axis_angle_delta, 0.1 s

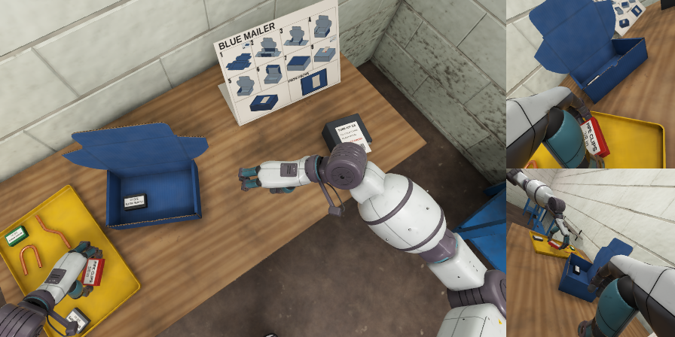R 607 -273 173, 18 29 -94, 47 81 34, 59, tips 21 18 153, 30 98 154, 6 98 154. L 608 256 64, 0 0 -100, -89 46 0, 69, tips 21 -13 153, 30 -102 154, 6 -103 154. Base. Camera 406 -161 978, 30 -13 -94, -41 -91 0

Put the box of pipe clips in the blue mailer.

right position: 0.0 0.0 0.0; gripper: 5.9; thumb: 0.0 0.1 0.0; index: 0.0 0.0 0.0; middle: 0.0 0.0 0.0
left position: 0.4 -1.1 3.7; rotation: 0.00 0.00 1.00 1.0; gripper: 5.5; thumb: 0.1 -1.7 -0.1; index: 0.0 1.2 -0.1; middle: 0.0 0.6 -0.1
base: 0.0 0.0 0.0
